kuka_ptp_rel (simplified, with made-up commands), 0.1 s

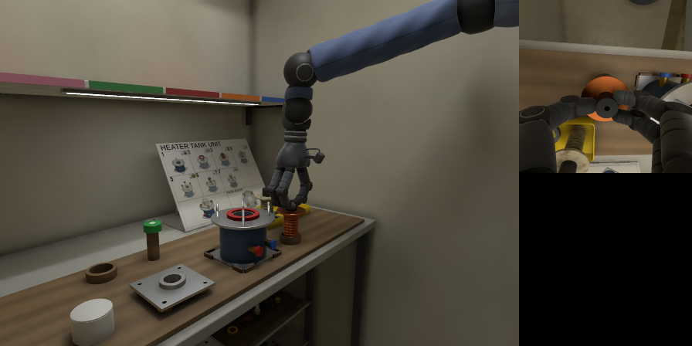R joints 106 42 -122 89 -66 14 46, 844 -351 110, 0 6 -100, 0 100 6, 21, tips 0 -23 158, 15 20 160, -15 20 160. Torso joints 724. Base. Camera 369 310 344, 66 -73 -17, -74 -67 1

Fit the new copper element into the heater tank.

PTP_REL {A1 0.50, A2 0.07, A3 0.21, A4 0.09, A5 -0.56, A6 0.30, A7 -0.05}
GRIP(5.9)
SET_middle({middle_x 0.0, middle_y -1.0, middle_z -1.0})
